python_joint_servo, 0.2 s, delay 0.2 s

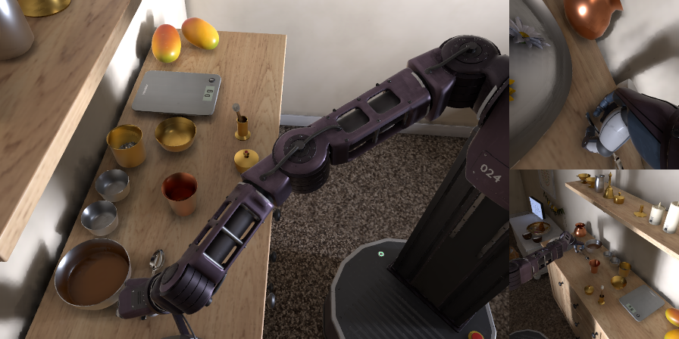R joints 76 19 -94 31 -132 63 -124, 674 -294 802, -16 -25 -96, 84 -54 0, 9, tips 14 24 91, 15 55 92, 6 36 62, -9 34 55, -18 32 50. Torso joints 616. Camera 692 42 1553, -40 -48 -78, -77 64 0
arm.servo_j([1.319, 0.328, -1.640, 0.542, -2.299, 1.096, -2.166])
arm.gripper.move(0.009)
arm.move_thumb(0.014, 0.024, 0.091)
arm.move_index(0.015, 0.055, 0.092)
arm.move_middle(0.006, 0.036, 0.062)
arm.move_ring(-0.009, 0.034, 0.055)
arm.move_little(-0.018, 0.032, 0.050)
torso.move(0.616)

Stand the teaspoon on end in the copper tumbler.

arm.servo_j([1.321, 0.396, -1.648, 0.680, -2.315, 1.127, -2.103])
arm.move_middle(0.006, 0.036, 0.061)
arm.move_ring(-0.009, 0.033, 0.054)
arm.move_little(-0.018, 0.032, 0.049)
